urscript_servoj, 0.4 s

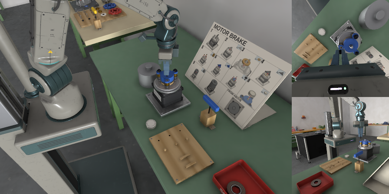R joints 50 25 55 117 -25 51 -135, 482 -33 213, 0 1 -100, 44 90 1, 8. Torso joints 544. Base. Camera 247 -672 737, 15 70 -70, 95 -29 -8
servoj([0.8774, 0.4377, 0.9631, 2.0427, -0.4444, 0.8885, -2.3574])
rq_move(237)
set_torso([0.544])
set_base([0.000, 0.000, 0.0000])

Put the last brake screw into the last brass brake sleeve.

servoj([0.8637, 0.4875, 0.9693, 2.0547, -0.5101, 0.8633, -2.4602])
rq_move(255)
set_base([0.000, 0.000, 0.0001])
